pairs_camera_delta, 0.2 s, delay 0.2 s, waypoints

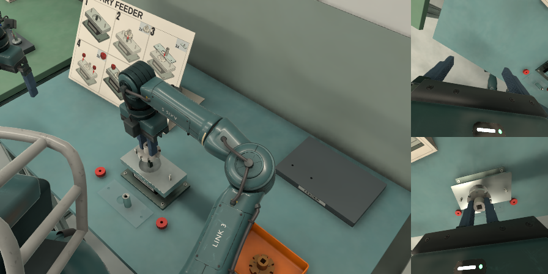R -138 24 988, 0 68 74, 74 49 -45, 22. L -495 -132 1060, 0 67 74, 94 26 -23, 110. Base. Camera 874, 0 -67 -74

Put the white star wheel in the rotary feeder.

R: position x=-2 y=+6 z=+8 rotation rx=+0.1 ry=-0.1 rz=+0.1 grip=-10 | L: position x=+0 y=+0 z=-1 | base forward=-1 left=+0 turn_left=+0.0
